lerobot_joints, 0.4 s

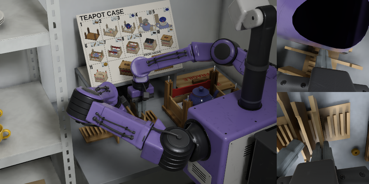R joints 110 -15 36 52 -8 -78 71, 569 46 69, -4 1 -100, -13 -99 0, 6. L joints 108 37 49 90 -37 -35 -64, 591 105 60, 23 -54 -81, -96 3 -29, 0. Torso joints 729. Base. Camera -704 832 1133, 72 -44 -54, -52 -86 1
{"right_j1.pos": 110.2, "right_j2.pos": -15.0, "right_j3.pos": 36.3, "right_j4.pos": 51.8, "right_j5.pos": -8.4, "right_j6.pos": -77.8, "right_j7.pos": 70.9, "right_grip.pos": 7, "left_j1.pos": 108.2, "left_j2.pos": 36.5, "left_j3.pos": 48.9, "left_j4.pos": 89.7, "left_j5.pos": -37.0, "left_j6.pos": -35.4, "left_j7.pos": -64.2, "left_grip.pos": 0, "t1.pos": 729.5, "forward.pos": 0.0, "left.pos": 0.0, "turn_left.pos": 0.0}

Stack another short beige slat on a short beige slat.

{"right_j1.pos": 110.7, "right_j2.pos": -14.8, "right_j3.pos": 36.6, "right_j4.pos": 51.6, "right_j5.pos": -7.7, "right_j6.pos": -79.0, "right_j7.pos": 71.0, "right_grip.pos": 0, "left_j1.pos": 107.1, "left_j2.pos": 35.8, "left_j3.pos": 48.8, "left_j4.pos": 88.7, "left_j5.pos": -36.9, "left_j6.pos": -35.5, "left_j7.pos": -64.5, "left_grip.pos": 0, "t1.pos": 728.5, "forward.pos": 0.0, "left.pos": 0.0, "turn_left.pos": 0.0}
